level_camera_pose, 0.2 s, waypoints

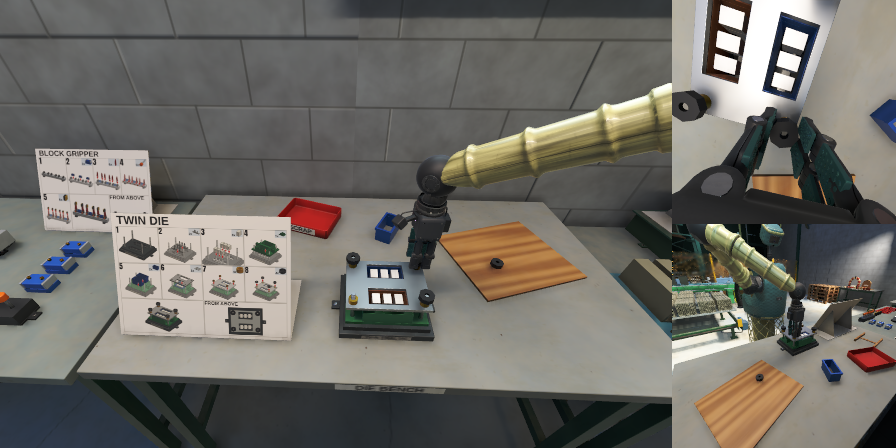R 211 523 533, 0 100 0, 5 0 100, 31. Base. Camera 660, 0 62 79, 100 0 0
R553631383500600500505500600031 B500500500

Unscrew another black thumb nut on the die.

R553631383500600500505500600020 B501500500
